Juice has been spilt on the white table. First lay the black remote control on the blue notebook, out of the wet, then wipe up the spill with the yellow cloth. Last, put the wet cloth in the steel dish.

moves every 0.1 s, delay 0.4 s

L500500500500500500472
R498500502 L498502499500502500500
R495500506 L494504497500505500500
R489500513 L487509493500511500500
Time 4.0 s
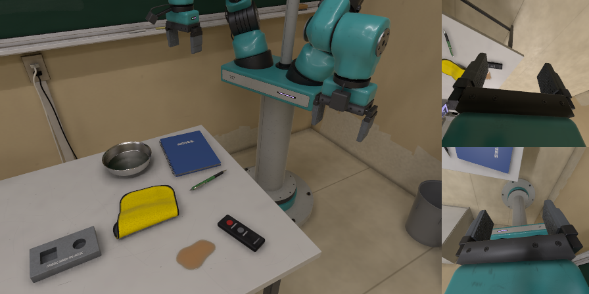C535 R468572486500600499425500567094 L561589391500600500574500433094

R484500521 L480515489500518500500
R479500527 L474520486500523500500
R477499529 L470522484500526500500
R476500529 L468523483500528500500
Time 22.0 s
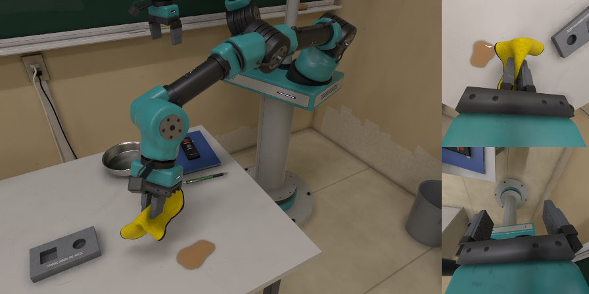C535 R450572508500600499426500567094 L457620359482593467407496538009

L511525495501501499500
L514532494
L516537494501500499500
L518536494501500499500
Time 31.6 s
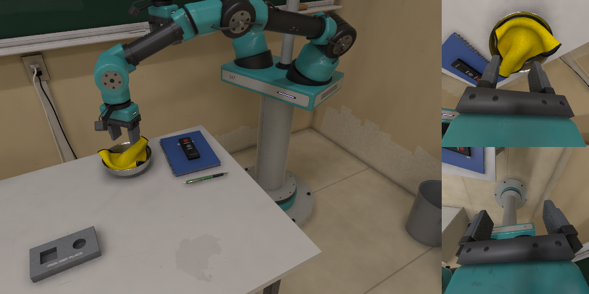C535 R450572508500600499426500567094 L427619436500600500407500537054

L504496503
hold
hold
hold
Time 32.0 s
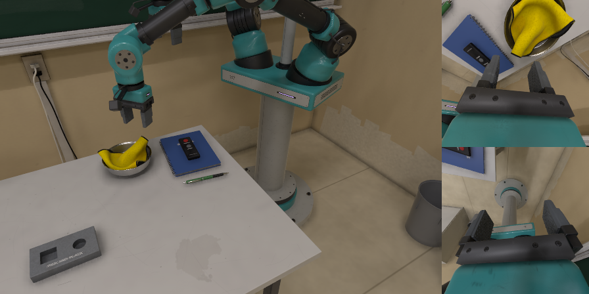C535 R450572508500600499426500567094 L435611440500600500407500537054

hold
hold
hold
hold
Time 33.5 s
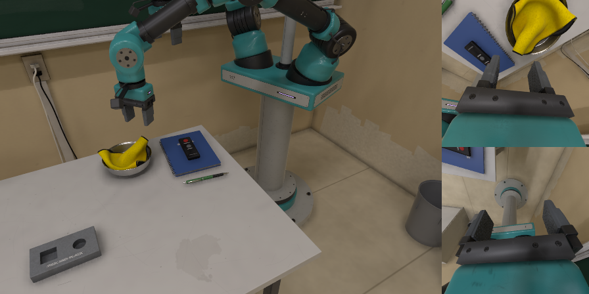C535 R450572508500600499426500567094 L435610440500600500407500537054

done
